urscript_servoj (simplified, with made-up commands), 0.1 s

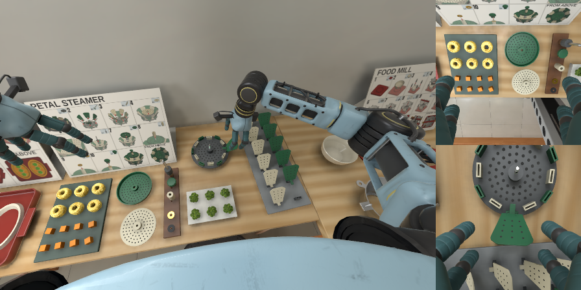R joints 62 40 -72 100 73 -85 55, 474 -124 130, 2 14 -99, 100 0 2, 71, tips 19 -44 131, 19 43 131, -19 43 132, -19 -43 131. L joints 102 82 -83 124 -78 105 -46, 368 323 322, 0 0 -100, 0 -100 0, 112, tips 19 66 131, 19 -66 131, -19 -66 131, -19 66 131. Torso joints 774. Base. Head -9 57. Camera 122 -9 640, 53 -8 -84, -15 -99 0
right: servoj([1.0835, 0.7036, -1.2542, 1.7448, 1.2735, -1.4893, 0.9666])
right: rq_move(93)
right: set_thumb([0.019, -0.044, 0.131])
right: set_index([0.019, 0.043, 0.131])
right: set_middle([-0.019, 0.043, 0.132])
right: set_ring([-0.019, -0.043, 0.131])
left: servoj([1.7832, 1.4298, -1.4468, 2.1612, -1.3552, 1.8302, -0.8091])
left: rq_move(0)
left: set_thumb([0.019, 0.066, 0.131])
left: set_index([0.019, -0.066, 0.131])
left: set_middle([-0.019, -0.066, 0.131])
left: set_ring([-0.019, 0.066, 0.131])
set_torso([0.774])
set_base([0.000, 0.000, 0.0000])
set_head([-0.1517, 0.9984])

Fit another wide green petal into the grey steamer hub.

right: servoj([1.0896, 0.7757, -1.2630, 1.8173, 1.3075, -1.5187, 0.7861])
right: rq_move(97)
right: set_thumb([0.019, -0.043, 0.131])
right: set_index([0.019, 0.042, 0.131])
right: set_ring([-0.019, -0.043, 0.130])
set_base([0.000, 0.000, 0.0001])
set_head([-0.1503, 0.9979])
